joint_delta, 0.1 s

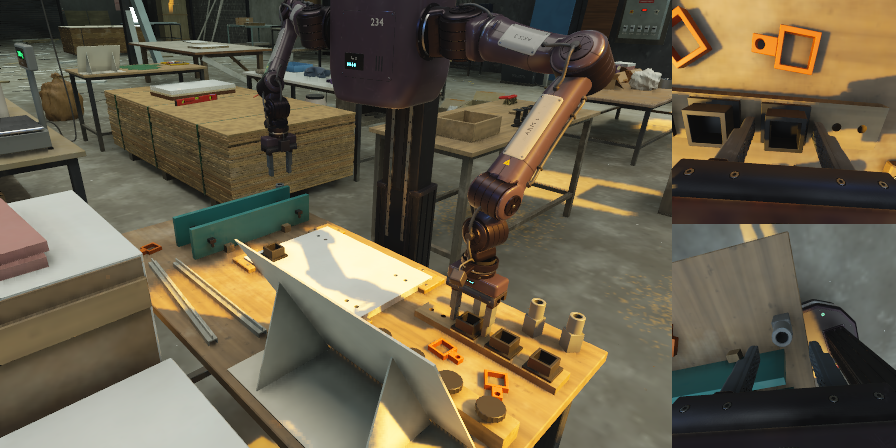R joints 74 127 -136 136 -36 -29 4, 93 -374 128, 0 1 -100, -97 26 0, 56. L joints 73 74 -125 93 -39 -6 -81, 332 444 37, 0 0 -100, -13 -99 0, 65. Torso joints 878. Base. Camera 1128 744 625, -70 -58 -42, -65 76 1

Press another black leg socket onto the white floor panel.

R500499500500500500501500 L500500500499499501500460 B500500500
